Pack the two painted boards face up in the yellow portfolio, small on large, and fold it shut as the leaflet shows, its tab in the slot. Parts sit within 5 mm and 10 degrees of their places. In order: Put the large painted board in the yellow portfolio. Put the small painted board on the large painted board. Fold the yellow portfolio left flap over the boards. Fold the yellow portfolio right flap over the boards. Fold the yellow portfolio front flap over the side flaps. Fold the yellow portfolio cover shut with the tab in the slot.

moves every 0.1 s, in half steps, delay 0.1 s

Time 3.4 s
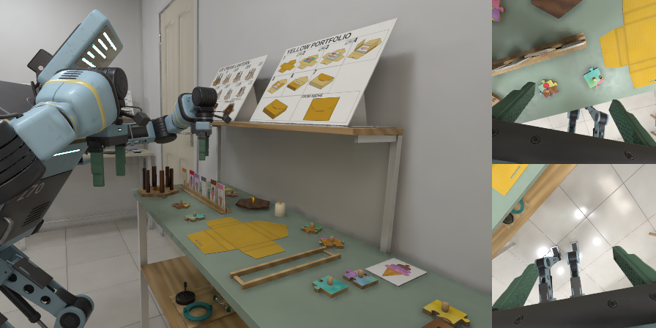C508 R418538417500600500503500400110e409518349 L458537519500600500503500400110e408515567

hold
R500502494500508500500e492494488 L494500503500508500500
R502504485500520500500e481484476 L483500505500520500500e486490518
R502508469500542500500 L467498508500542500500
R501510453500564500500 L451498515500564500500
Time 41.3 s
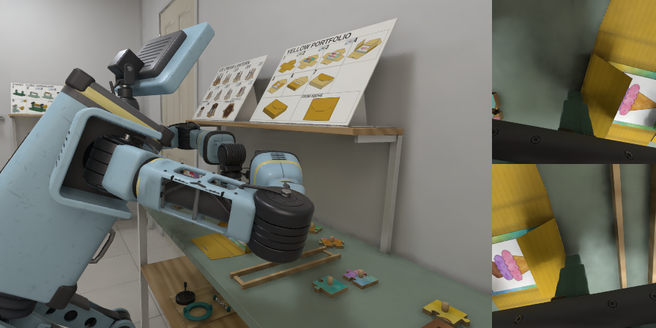C508 R510584438499600501553501415000e510541361 L486583477501600498553498415000e439519539

R492506512507500505500 L506506489493500495500
R495506510507500505500 L506508489492500494500
R495508510508500506500 L506508492492500494500
R495508507507500505500 L505508493493500495500
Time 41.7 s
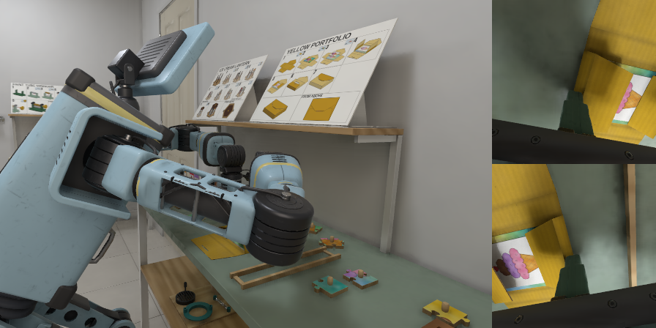C508 R509585440496600507553508415000e510542360 L487585475504600493552492415000e439521540

R497508506506500503500 L503508494
L503504497
hold
R505496493 L497494506
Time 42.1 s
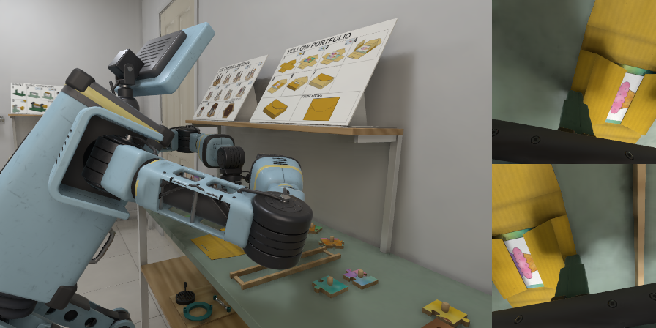C508 R509586441494599509553511416000e509543360 L488586474505599491552490415000e439522540

R508490488 L494490511499500499500
R512488481 L488486519
R515486475501500501500 L485486525
R521482478511500506500 L485484525497500500500
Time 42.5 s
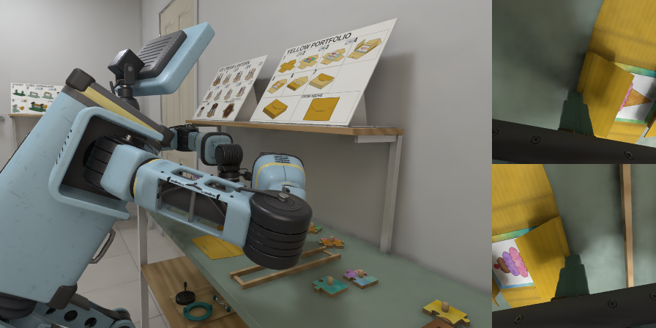C508 R511583437494599509552511416000e508541356 L485583478506599491552489415000e436521545

R526474487522500512500 L488480522494500497500
R528464504526500517500e487482468 L491472517493500495500
R526456520527500518500 L494468511492500497500
R519464526525500515500 L497478506494500497500e488488514
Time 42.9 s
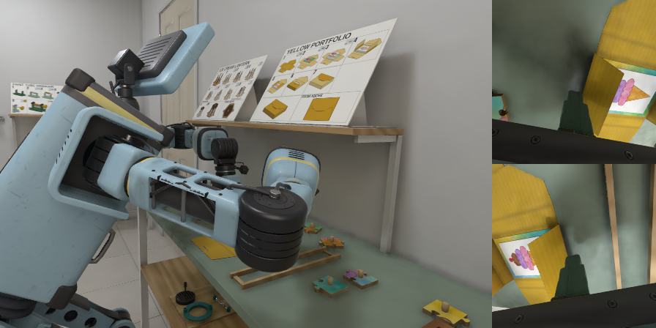C508 R517575438482594529550535420000e505538349 L483577482509598485552483416000e432519551

R512478522519500512540 Le496490504
R505490512511500506540
R501496504504500502540
R499500501501500501540 L500502500
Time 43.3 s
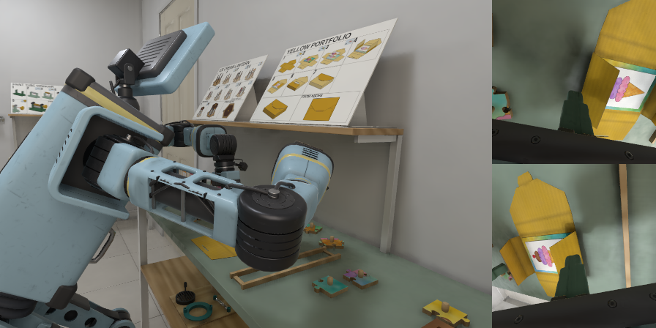C508 R518573440478591536548542423006e505538349 L483576482509598485552482416000e431518551

R500500500500500500540
R500500500500500500540
R500500500500500500540
R500500500500500500540
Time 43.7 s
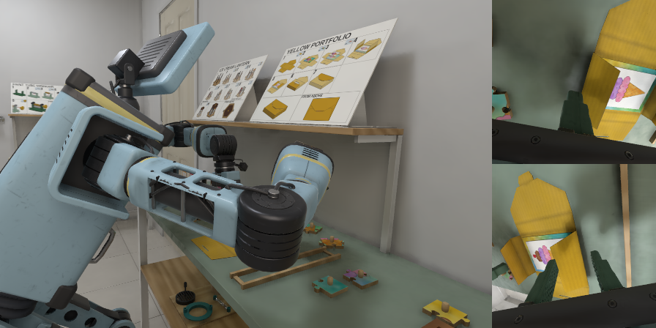C508 R518573440477590536548543423064e505538349 L483576482509598485552482416000e431518551

R500500500500500500536
hold
hold
hold
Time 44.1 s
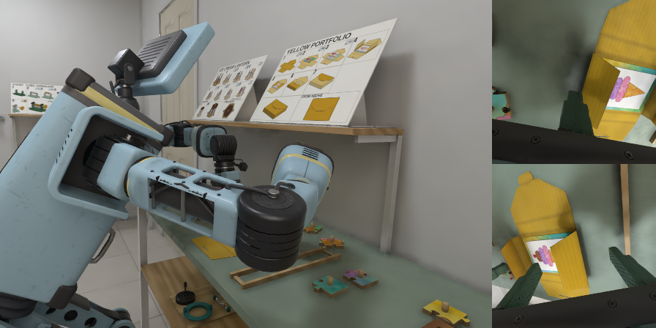C508 R518573440477590536548543423100e505538349 L483576482509598485552482416000e431518551

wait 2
R485494525 L506496492493500495500
R468488551 L511494482488500492500
R460490563 L514494479483500491500
R462494559 L514496479483500491500
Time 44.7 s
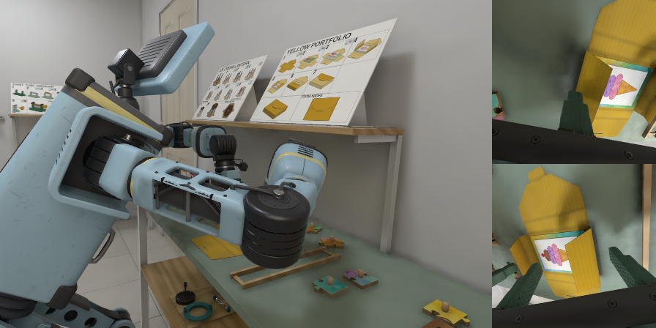C508 R513571449477591536548542423100e508540356 L485575479514596477551474418000e430520552

R471500545 L512502478488500492500
R480506532 L512506478492500494500
R488512522 L514512477492500494500
R489514518499500499500 L515516475490500495500
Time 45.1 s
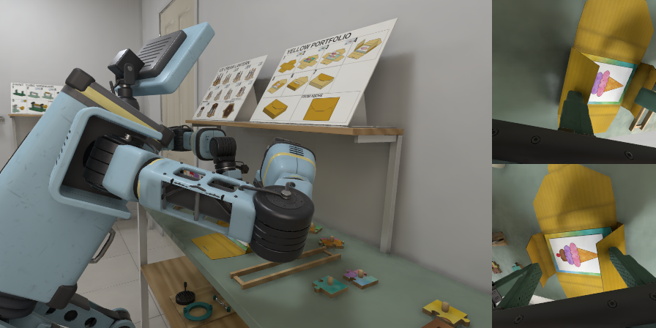C508 R508572457478591536548543423100e511542363 L488577474519594470549465420000e431524552

R489516515494500497500 L514518479492500494500
R489518515490500492500 L512518484492500494500
R491524514484500488500 L506514489483500491500
R492528512475500485500 L505510493477500486500e472532528
